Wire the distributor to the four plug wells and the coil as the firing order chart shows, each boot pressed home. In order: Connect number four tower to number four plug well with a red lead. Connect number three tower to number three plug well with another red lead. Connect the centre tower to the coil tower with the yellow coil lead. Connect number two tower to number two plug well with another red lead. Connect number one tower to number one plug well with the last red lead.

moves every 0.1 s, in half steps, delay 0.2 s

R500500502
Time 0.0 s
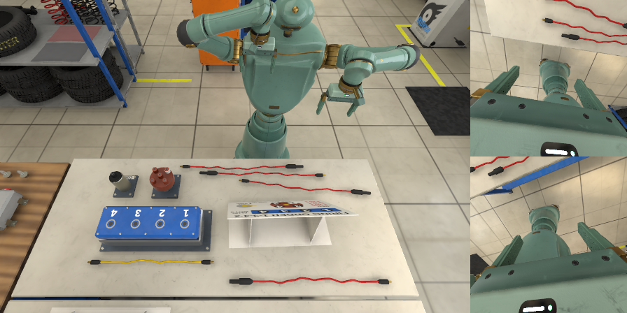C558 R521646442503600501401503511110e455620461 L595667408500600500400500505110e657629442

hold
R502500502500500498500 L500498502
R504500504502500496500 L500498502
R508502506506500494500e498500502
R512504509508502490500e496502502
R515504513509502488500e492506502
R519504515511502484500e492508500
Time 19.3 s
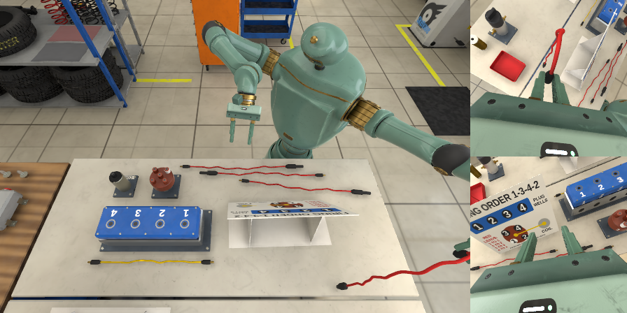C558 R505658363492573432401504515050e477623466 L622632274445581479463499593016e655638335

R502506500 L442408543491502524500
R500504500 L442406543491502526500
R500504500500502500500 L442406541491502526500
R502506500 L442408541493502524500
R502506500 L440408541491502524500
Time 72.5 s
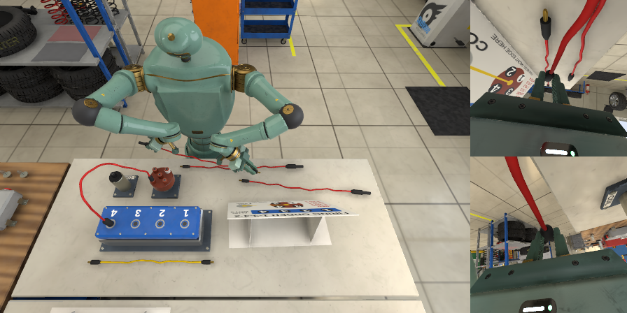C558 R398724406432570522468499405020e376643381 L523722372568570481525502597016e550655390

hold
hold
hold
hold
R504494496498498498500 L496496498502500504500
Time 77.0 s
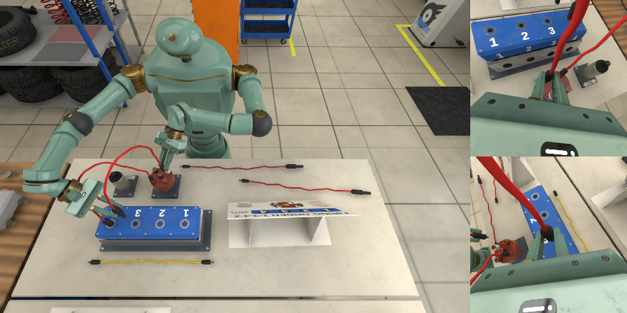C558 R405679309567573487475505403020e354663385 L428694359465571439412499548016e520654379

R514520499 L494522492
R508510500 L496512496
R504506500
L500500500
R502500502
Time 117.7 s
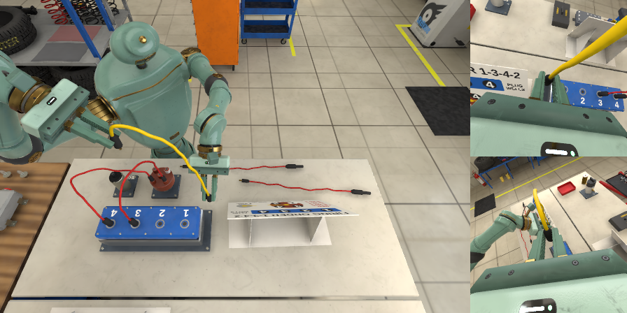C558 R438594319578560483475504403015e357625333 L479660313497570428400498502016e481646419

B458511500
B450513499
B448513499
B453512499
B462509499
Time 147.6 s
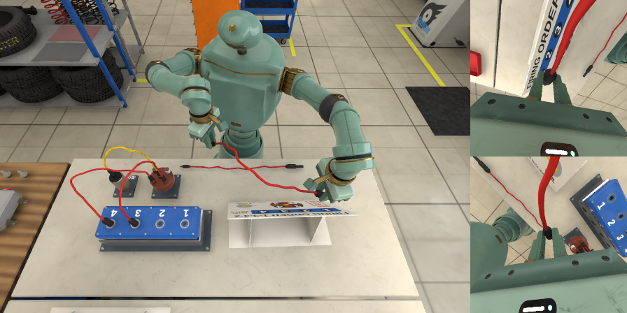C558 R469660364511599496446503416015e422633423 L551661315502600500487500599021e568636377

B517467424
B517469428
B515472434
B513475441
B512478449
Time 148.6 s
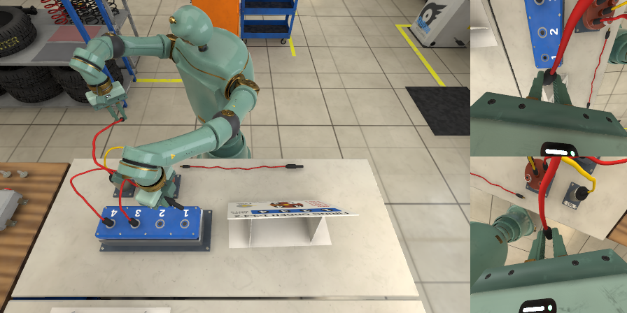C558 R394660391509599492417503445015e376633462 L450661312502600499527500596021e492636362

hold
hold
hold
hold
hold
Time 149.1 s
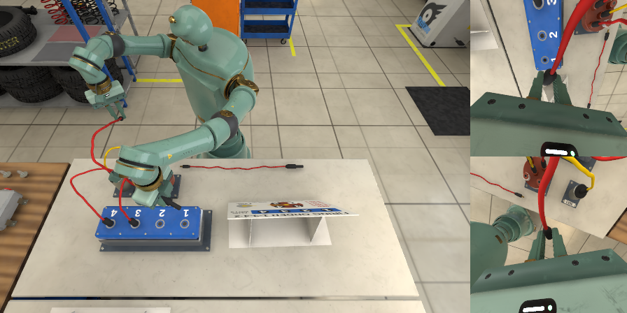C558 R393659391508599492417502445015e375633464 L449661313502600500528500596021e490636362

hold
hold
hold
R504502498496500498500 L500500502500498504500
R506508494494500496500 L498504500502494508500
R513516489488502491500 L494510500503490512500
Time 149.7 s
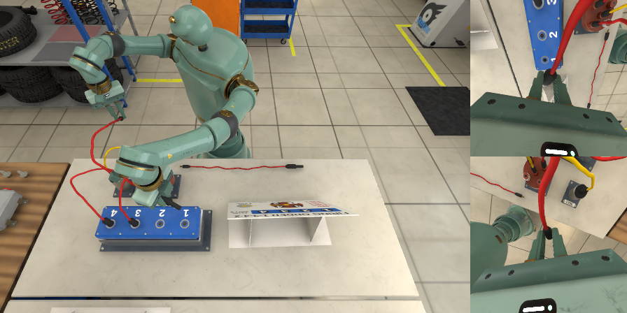C558 R394660391509599491417502445015e374633464 L449661313500600499527500596021e491636362

R519524483483502487500 L490514500505486518500
R521530479479502485500 L488518499505482524500
R523534477477502485500 L488520499505480528500
R523534475477502485500 L486518497505480530500
R523534475475504483500 L486518497505478530500
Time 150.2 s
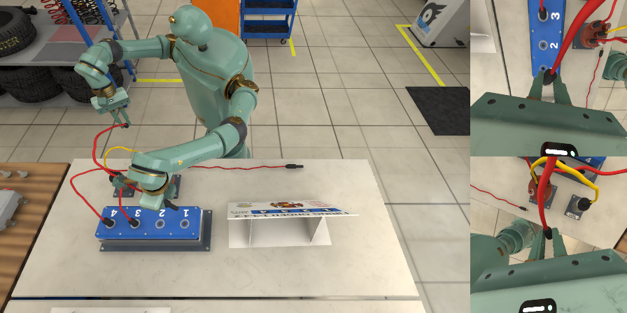C558 R398667386519595475416503446015e367643466 L446666312482598502513500599021e500641358

R523534475475504483500 L486518495503478530500
R523532477475502483500 L486518495501480530500
R523532475475502483500 L488518495501480530500
R523532475475502483500 L488518495499478530500
R523532475475502485500 L488518495497478528500
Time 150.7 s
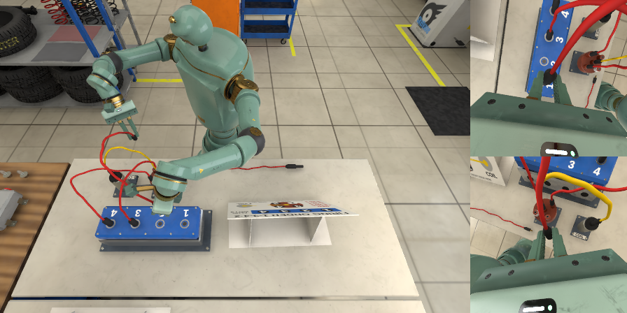C558 R403675380531585456415504448015e362656467 L443671311459591499496499600021e512648356

R523532477475504485500 L488518497497480528500
R521532479477504485500 L488520495497482528500
R519534479479502487500 L486522495495482524500
R519538477484502491500 L482528493495488518500
R517542477488500493500 L480534495497492512500
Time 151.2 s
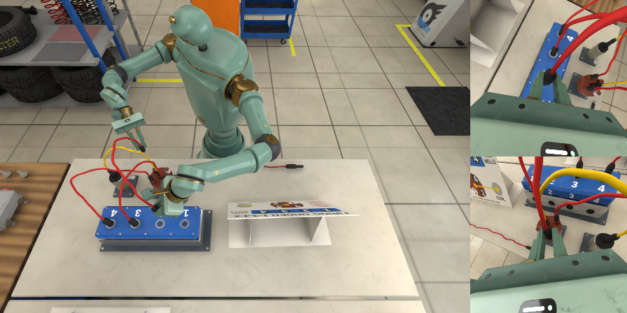C558 R409685373541566437414504449015e360677470 L438678310437577485475499597021e527658356

R515542479 L480538495
R513536481 L480536495500498502500
R509528486 L484528497
R506520492 L488520499
R504510498 L494510500
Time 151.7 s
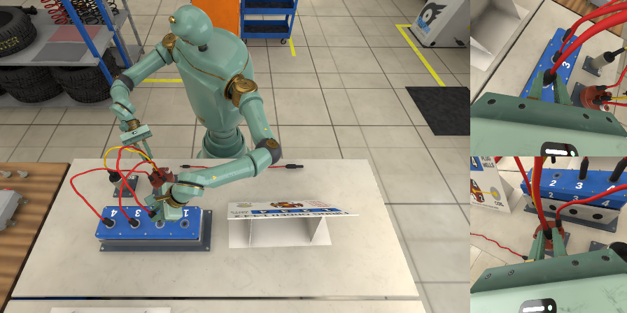C558 R412695368543562434414504449015e363685468 L433687309434573482472498596021e527662356

R502504500 L498504500
hold
hold
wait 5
R500502502
R500506502
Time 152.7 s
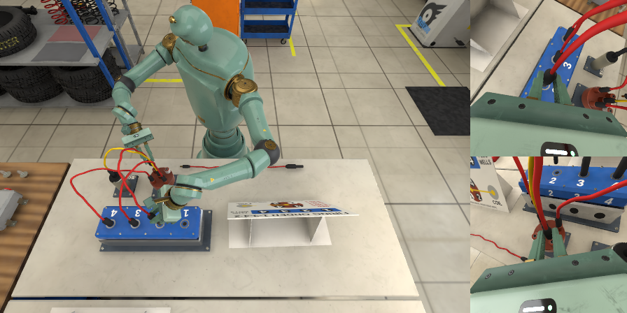C558 R413697367542562434414504449015e364687468 L432689308434573482472498596021e526663355

R502510502
R502510502
R502510502500502502500
R502510500 L500498502
R502510500
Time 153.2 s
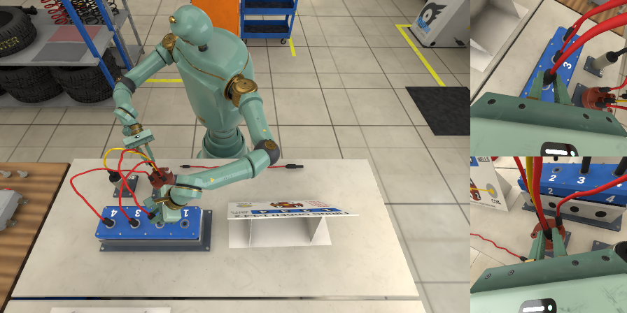C558 R413699367542562434414504449015e364688468 L432689308434573482472498596021e526663355

R502512502
R500512502
R500510502
R502510500
R502510500
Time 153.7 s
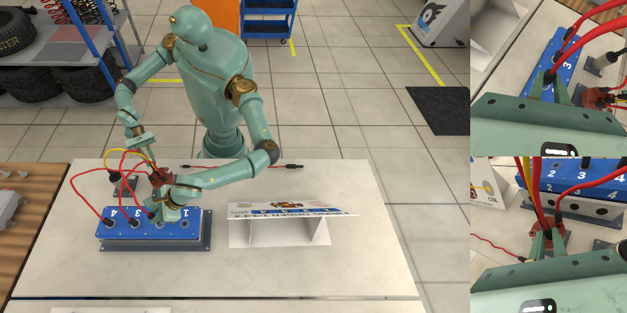C558 R413703367541562433414504450015e365690469 L432689308434573482472498596021e526663355

R500510502
R500510502
R502512500
R502514502
R502514502
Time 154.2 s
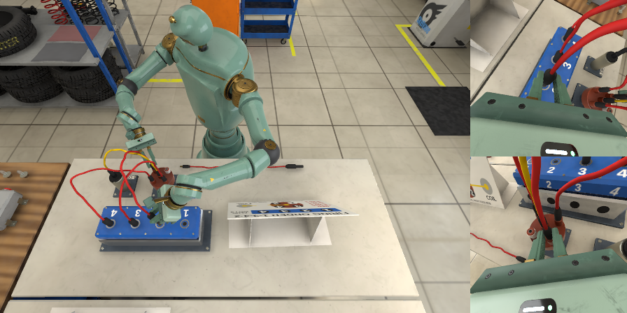C558 R413705367541562433414503450015e365692469 L432689308434573482472498596021e526663355

R502516502
R502520502
R502522500
R502522500
R502524500
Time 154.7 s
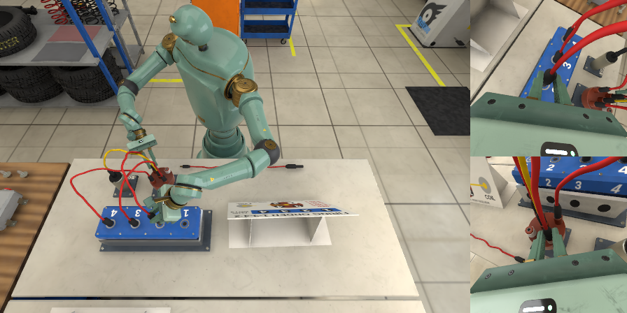C558 R413707367542561432414503450015e365694470 L432689309434573482472498596021e526663355

R502528500
R500500498502500500500
R500500500504500502500
hold
hold
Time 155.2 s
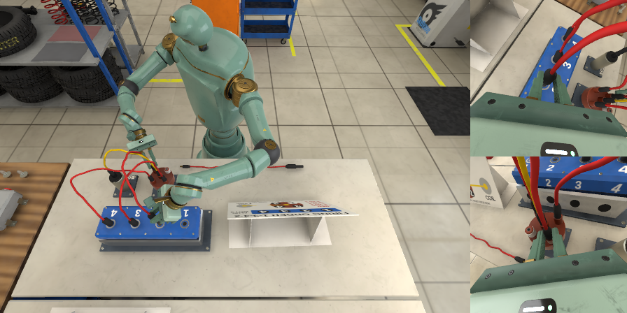C558 R413707367542561432414504450015e365694470 L432690308434573482472498596021e526664355

hold
hold
R502498500502498500500
R502496500
hold
hold
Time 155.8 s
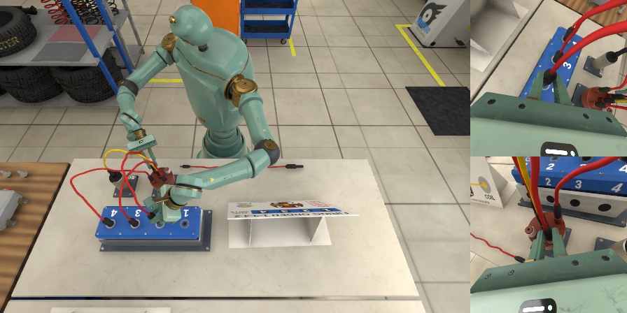C558 R413707367542562434414504449015e365693469 L432689308434573482472498596021e526663355

hold
L500504502
R502498502 L500508502
L502510502
R500500500500500500514 L502510504
R500500500500500500512 L500510504
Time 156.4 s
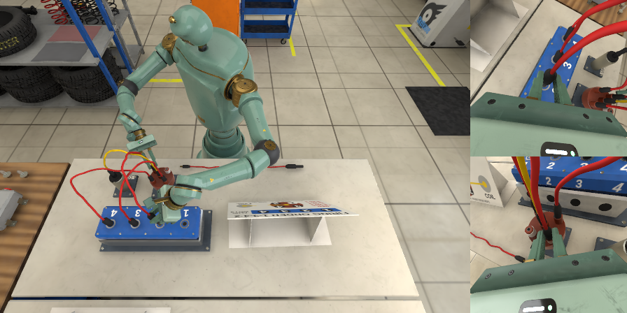C558 R413707367542562434414504449015e365693469 L432691308434573482472498596021e526664355

L500510502
L500510502
R500500502 L500510502
L500510502
L500510502
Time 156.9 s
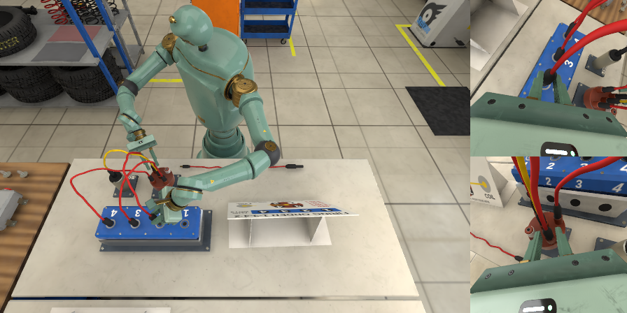C558 R413708367542562434414504449027e365693469 L432694309434573482472498596021e527665356

L500510502
L500510502
L500510500
L500510500
L500512502
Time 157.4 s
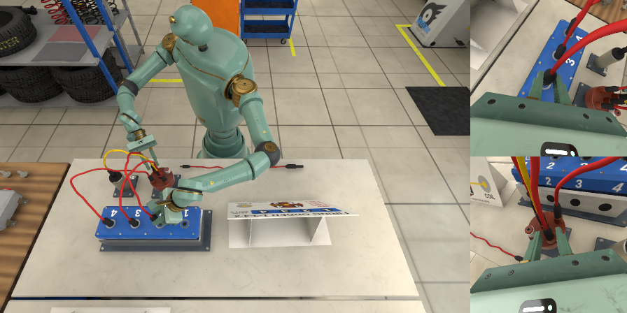C558 R413708367542562434414504449027e365693469 L431697309434573482472498596021e527666356

L500510502
L500510502
L500510502500500502500
L500512502
L500516502
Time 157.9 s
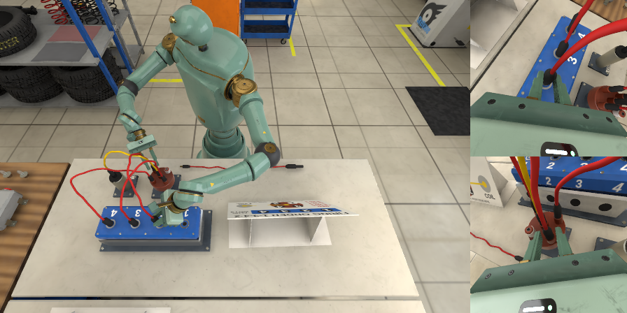C558 R413708367542562434414504449027e365693469 L431699309434573481472498596021e527667356

R500500500 L500518502
L500516502
L500516502500500498500
L498520502
L498524502
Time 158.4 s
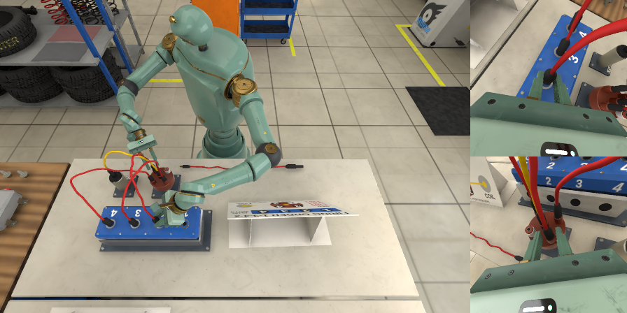C558 R413708367542562434414504449027e365693469 L432701309433572481471499596021e528668356

L498528502
L498532502
L498532500
L498528502
L498528502
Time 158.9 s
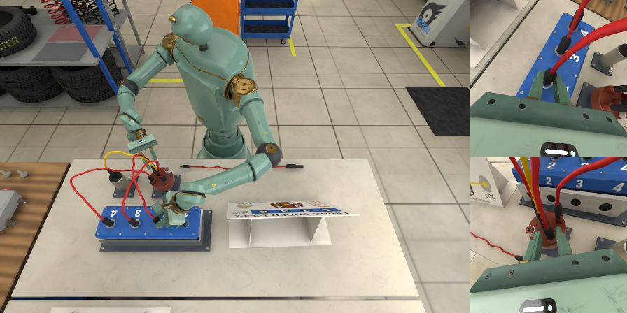C558 R414707367542562434414504449027e365693469 L432704309433571480471499596021e528669356

L498530502
L498530502
L498528502
L498502498500500500500
L498502500502500496500
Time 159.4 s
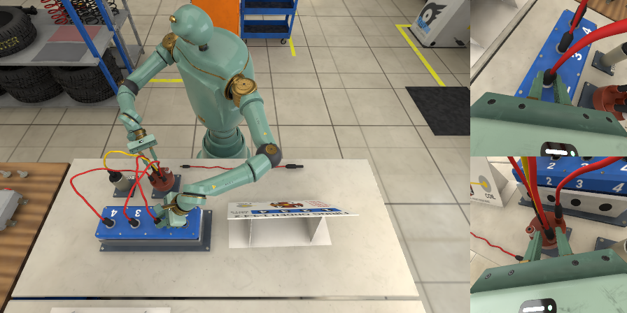C558 R414707367542562434414504449027e365693469 L432706309432571480471499596021e529670356

hold
hold
L498502500500500500500
hold
L498502502
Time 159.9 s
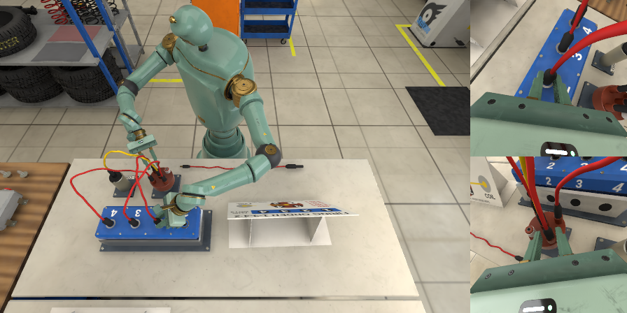C558 R414707367542562434414504449027e365693469 L432706309433572481471499596021e528670356

L498500502500502498500
L498498502
L498496502
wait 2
L498498502
L498500502500500498515
L498500502500500498514
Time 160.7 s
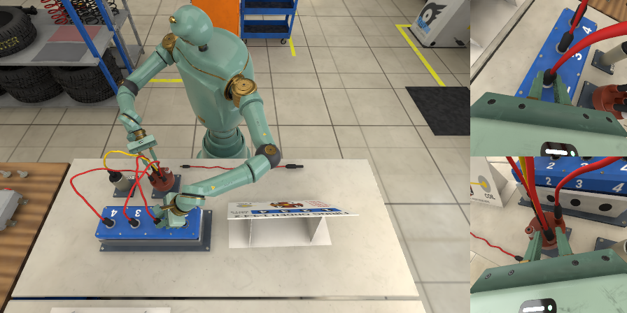C558 R413708367542562434414504449027e365693469 L432706309433572481472498596021e528670356

hold
L500500500500500500500
L502498500
R498494506 L508494502
R493488514 L512486505
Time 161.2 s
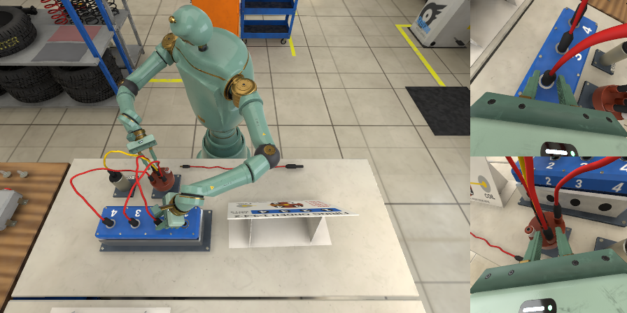C558 R413708367542562434414504449027e365693469 L431706309434572482472498596035e527670356

R487480523 L522476507
R483472531 L530464509
R478458541 L540450512
R474448549 L545440514
R472446553504498502500 L549438518500502498500
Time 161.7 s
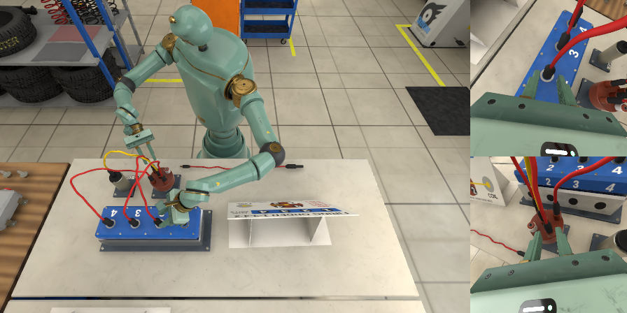C558 R410703372542562434414504450027e362691473 L437700310434572481472499596035e532668357

R472452551508496504511 L549446524502504492510
R472466547514496507500 L543464528505506486500
R474486541520494511500 L535488532505510480500
R474506535523490515500 L530510537505514474500
R477520533527488517500 L526524541507516470500
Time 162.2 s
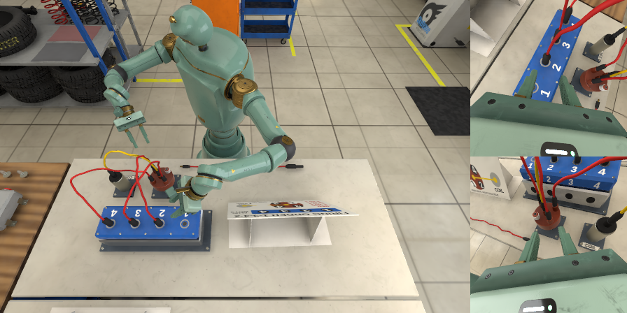C558 R403691385540568439415504448038e353682482 L449687316438577484474499597045e540664360

R479524533529488519500 L524528541507516468500
R479524533529490521500 L524528541506518466500
R477522533529490521500 L524530541504518466500
R477520533529490523500 L524528539504516466500
R477520533529488523500 L526528539502516466500
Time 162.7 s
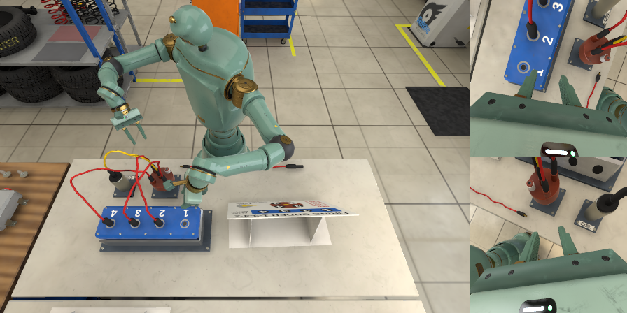C558 R396697395530588465420503440038e353670480 L457693327463593497490500600045e538662359

R477520533527488523500 L526528539502518466500
R477520533527490523500 L526528539500518466500e484484495
R477520533527490523500 L526526537499516468500e484486495
R475518533525490525500 L526524537497516468500
R475520533525490525500 L526526537498516466500
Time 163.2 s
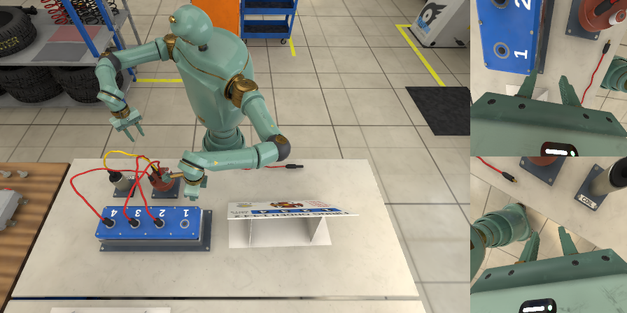C558 R390703403512599491426503433038e355661476 L464700337492600500505500600045e534660358

R475518533525490525500 L524524537496516466500
R475518531525490525500 L524524535495516468500
R475516531523488527500 L524522535493516470500
R475516531523488527500 L526522535493516470500
R475516531523490527500 L524520535493516468500
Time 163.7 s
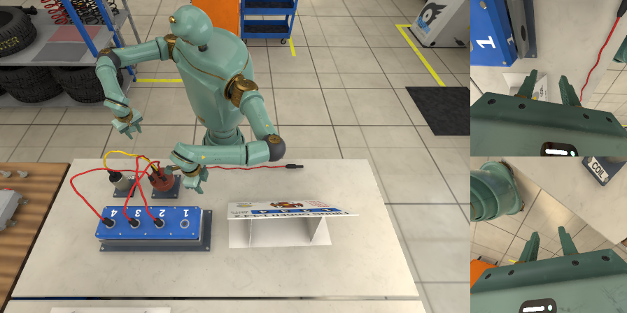C558 R383709411488598513433502426038e358655472 L471707346521598494520501598045e529658357

R473516531521490529500 L524520535491516468500
R475512531521490529500 L523520533489516469500
R475512531521490529500 L523520533489516471500e464476496
R475512529521490529500 L525520533489516471500
R475514527519490527500 L523518533487516471500
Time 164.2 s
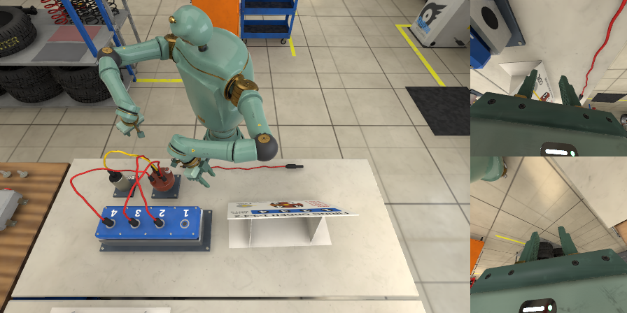C558 R377714419462587530440501420038e363651468 L477712355546587481536502593045e521654355

R477512525517490527500 L521516531487514473500
R479508521513492525500 L517514527489512477500
R485506515509494516500 L513510521493508484500
R492502510508496510500 L507504512496506490500
R498500506 L504500506
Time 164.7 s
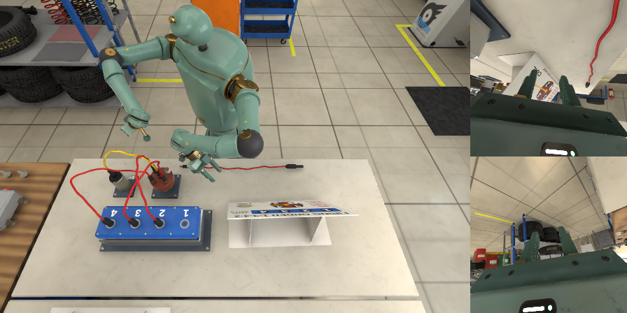C558 R371718425442573537446499416038e366649464 L481716362560573466547502588045e511650355

hold
R500500502 L502500500500500500500
hold
hold
hold
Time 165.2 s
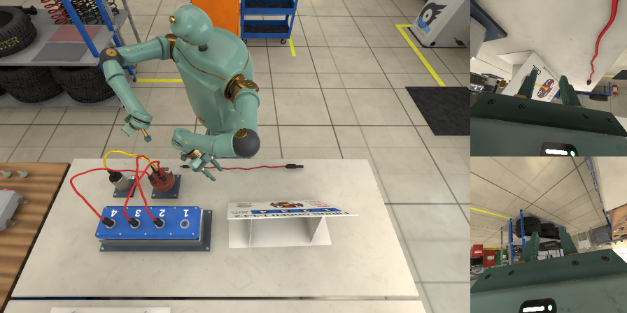C558 R370718426439570538447500415038e367649463 L482716363561570464549502587045e508650355

B499501503
B497503514
B493507528
B489510541
B486513553
B483515563
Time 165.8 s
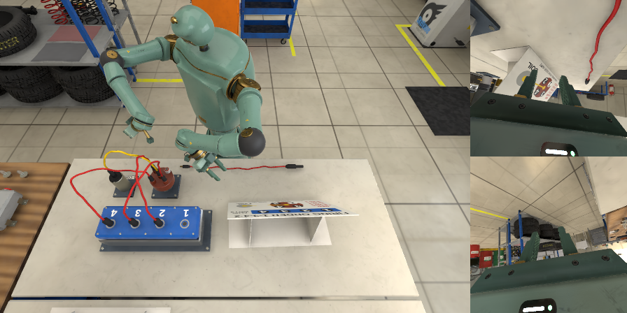C558 R374718421438570535451500413038e370649459 L489716363563570467545502589045e515650357

B481517570
B480517573
B480517573
B481517570
B483515563
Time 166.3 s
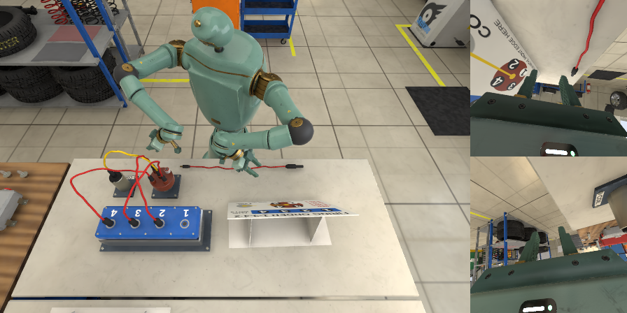C558 R406718400431570520472500404038e392649436 L531717371569570483523502597045e557650371

B486513553
B489510542
L496498502 B492507529
B496503514
hold
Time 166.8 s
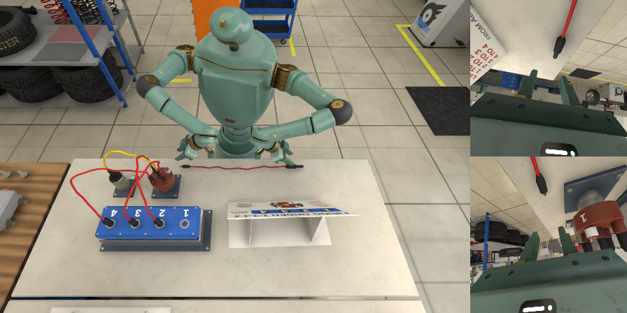C558 R439718388428570504495500400038e419649418 L568717387571570499500502600045e595650394

hold
hold
hold
R502498502
hold
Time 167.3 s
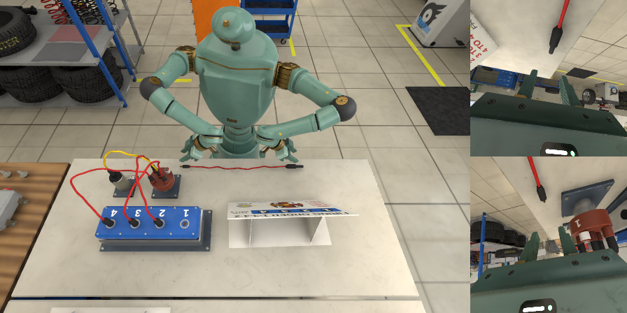C558 R441718387429570503496500400038e420649418 L569716389571570500499502600045e595650395

hold
hold
R500506502 L500506502
R500514500 L500514500
R498524500 L500524500
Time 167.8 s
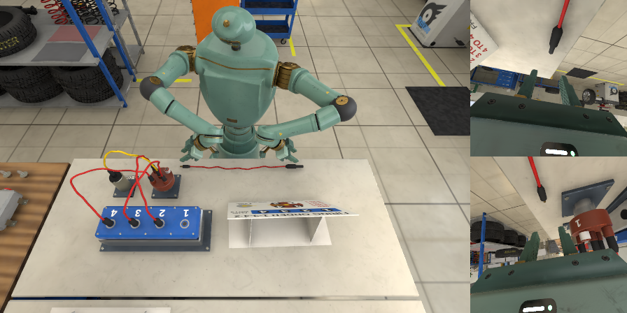C558 R441719387429570502496500400038e420649418 L569717389571570500499502600045e595650395

R498534500 L502532500
R500538502 L502538500
R500538502 L502538500
R500530500 L500530502
R500520500 L500520502
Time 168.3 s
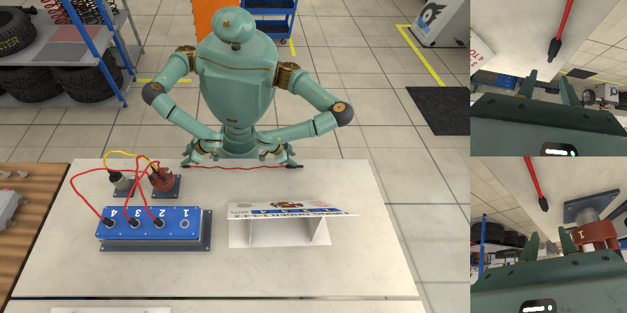C558 R441726387428570503496500400038e420655417 L570725389571570500498502600045e595655393

R500510502 L500510502
hold
R500500500
hold
L500500500
hold
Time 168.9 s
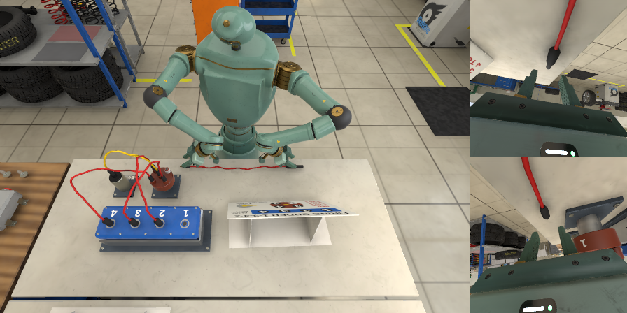C558 R441731387429570503496500400038e420659416 L570729389571570500499502600045e594659393

R500500502 L500500502
R500506502 L500506502
R498514502 L500516502500498500500
R498526500500500502500 L500528502
R498536500 L502536502e504538500
R500538500 L502538502e504538500
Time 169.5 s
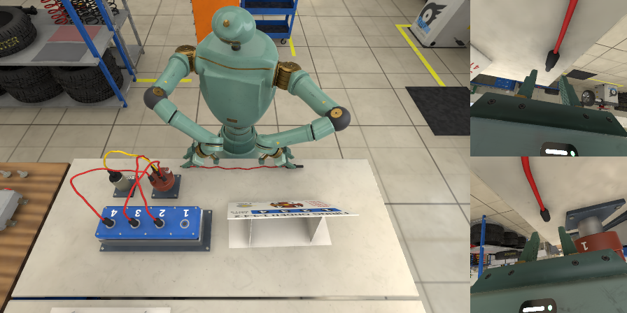C558 R441733387428570503496500400038e420660416 L570731389571570500498502600045e594660392

R502532500 L500532502
R500522502 L498522502
R498512502 L500514502
R500506502
hold
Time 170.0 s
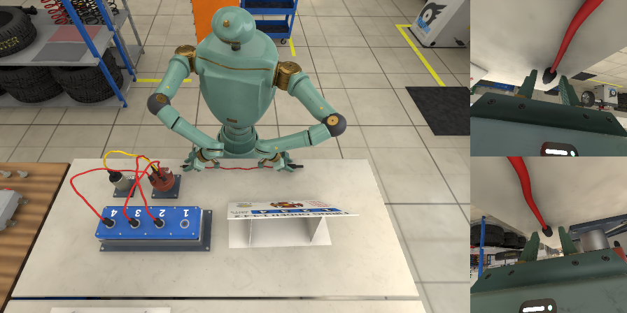C558 R440741387428569503496500400038e421667416 L570740389571570500498502600045e594669392

hold
R500498500500498500462 L498498500500498502460
L500498500500498502460
L500500500500500500470
L500500502
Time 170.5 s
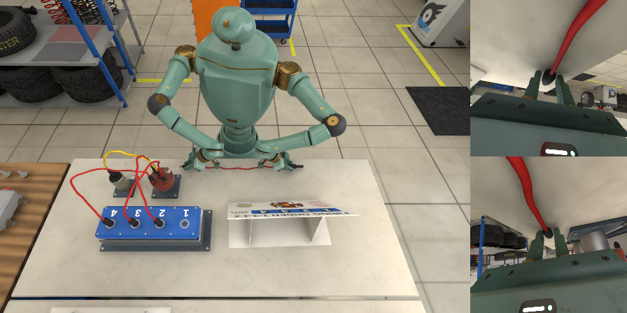C558 R441742387428569502497500400016e421668416 L570740389571571501497502600021e594669392

L500498502
R498492502e494502502 L500492500
R500482502 L500482500
R500466502 L500466502
R500452500 L500452502
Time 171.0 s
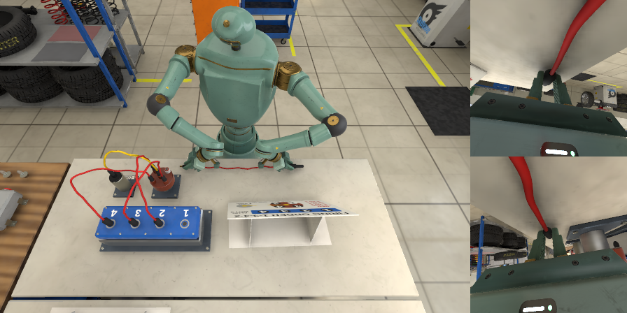C558 R440740387428569502497500400015e420667416 L570738389571571501497502600021e594667392

R500440500 L500442502
R498440502500502500500 L500440502
R498450502 L502450500
R500466502 L502466500
R500482500 L500484500
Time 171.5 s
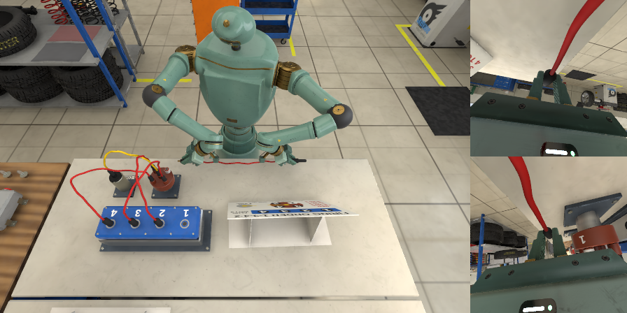C558 R440727387428570502497499400015e420657417 L570726389570571500497502600021e595658393

R500494500
hold
hold
B500500499
B503498490
L500498502 B508494473
